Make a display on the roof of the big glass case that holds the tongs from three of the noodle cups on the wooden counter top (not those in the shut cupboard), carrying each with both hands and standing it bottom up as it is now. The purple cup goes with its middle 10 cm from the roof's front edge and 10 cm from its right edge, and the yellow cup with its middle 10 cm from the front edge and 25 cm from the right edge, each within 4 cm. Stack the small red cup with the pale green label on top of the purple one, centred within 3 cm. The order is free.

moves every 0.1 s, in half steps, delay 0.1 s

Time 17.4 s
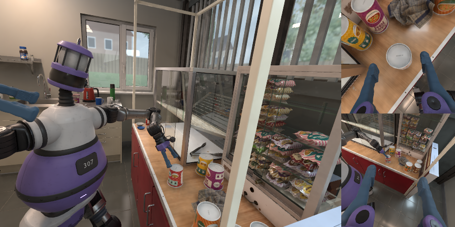C514 R429524337569544558560511421100e354570298 L515627457555581481467500406100e474581548

L524538491
L523532491
L517524493
L512518497
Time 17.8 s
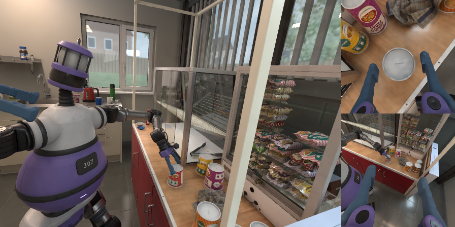C514 R429524337569544558560511421100e354570298 L520634455555581481467500406100e476584545

L508512498
hold
hold
L500498500499500498464
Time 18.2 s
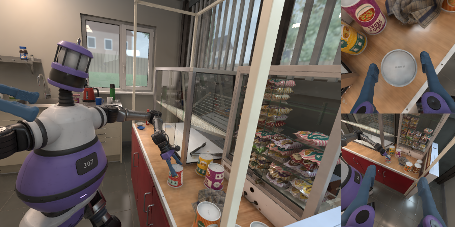C514 R429524337569544558560511421100e354570298 L521637454555581481467500406100e477585544

L502500499
hold
hold
hold
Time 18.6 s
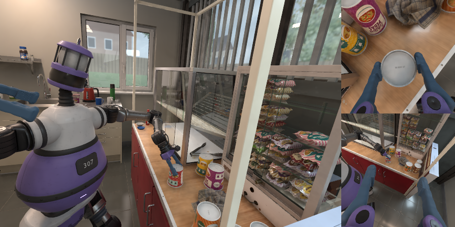C514 R429524337569544558560511421100e354570298 L521637454556581481467500406076e477585544

hold
R508512512 L502502491
R515526525501500498500 L503504482
R522540533503500495500 L504504472
R527548542503498495500 L506504463
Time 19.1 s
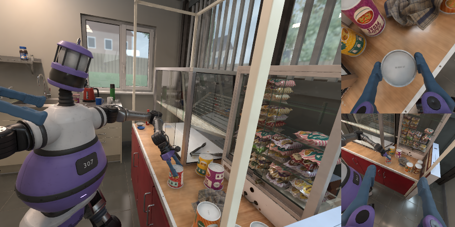C514 R431528341569543558560510421100e353572298 L522637452556581481467500406076e478586542

R534558553503498495500 L507504452
R538568562504498493500 L509504443
R540572566504498493500 L511504437
R539570564504500493500 L512504434
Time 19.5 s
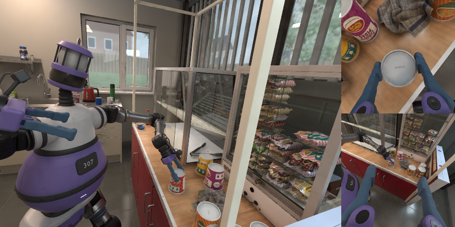C514 R439542354570538560562509422100e349578298 L524637441556581481467500406076e482588532

R542570565504500493500 L510504435
R542572565504498493500 L510504439
R542572565502498493500 L510504447
R539570564502498493500 L508504456
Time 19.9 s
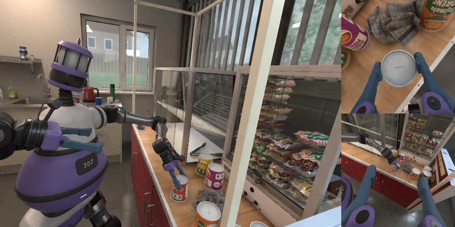C514 R448558368572532562563508423100e352584299 L526637427556581481467500406076e487590519

R532560555504500493500 L505504465
R527548544503500495500 L504502476498500501524
R522538533501500498500 L502502487
R517528524501500498500 L501500496
